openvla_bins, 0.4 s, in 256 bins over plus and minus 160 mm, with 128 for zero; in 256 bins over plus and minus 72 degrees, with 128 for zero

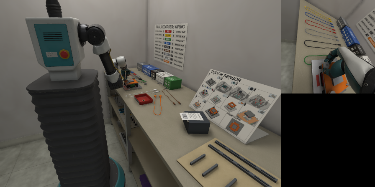R -154 -144 1439, 0 91 41, 23 -40 89, 18, tips 14 28 124, 24 61 125, 7 63 125, -10 41 58, -21 40 53. Base. Camera 534, -1 -91 -41

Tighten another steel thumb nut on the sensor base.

128 128 128 128 206 163 10 128 128 128 128 128 128 128 128 128 128 129 127 128 129 127 128 128 128
